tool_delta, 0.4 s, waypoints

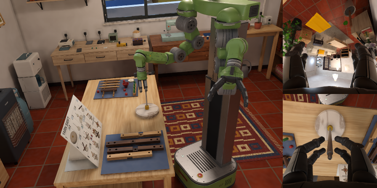R -51 832 1524, 0 100 0, 15 0 -99, 25, tips 18 -20 146, 18 21 147, -18 20 146, -18 -20 146. L 326 562 882, -30 70 -65, 91 0 -41, 126, tips 18 74 147, 18 -74 147, -18 -74 147, -18 74 147. Base. Camera 1032, -4 50 87, 100 7 0

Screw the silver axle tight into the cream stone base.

R508514499500500396501t500500500i500500500m500500500r500500500 L500500500500500500500 B500500500
